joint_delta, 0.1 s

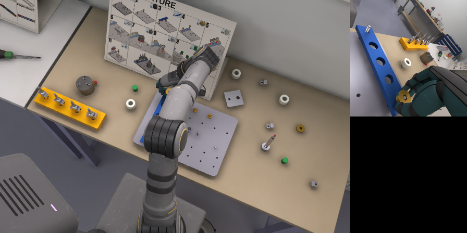R joints -24 38 -20 81 47 81 -123, 470 178 65, 0 0 -100, -42 91 0, 20, tips 14 22 104, 18 55 106, 3 56 105. Torso joints 506. Base. Camera 9 -63 1126, 34 16 -93, 44 -90 1

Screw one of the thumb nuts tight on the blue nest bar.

R498492497512506487513485t500511497i499489497m500495498 B500500500
